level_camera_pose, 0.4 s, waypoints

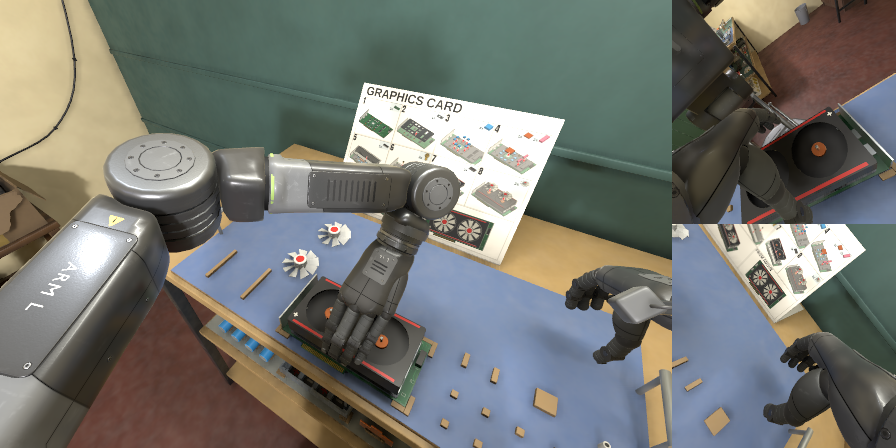R 337 395 216, 0 100 0, 14 0 99, 63, tips 15 8 125, 21 85 126, 4 86 126, -12 86 122, -27 88 109. L 19 434 261, -12 99 3, 55 4 83, 96, tips 16 20 118, 21 -114 120, 4 -114 121, -12 -115 117, -28 -112 97. Base. Camera 516, -1 68 74, 100 2 0
R584599304500600500514500599063t500500500i500500500m500500500r500500500l500500500 L505608315488599503555504583096t500500500i500500500m500500500r500500500l500500500 B500500500

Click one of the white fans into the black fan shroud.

Ri500501500 L505607315488599503555504584096m500499500
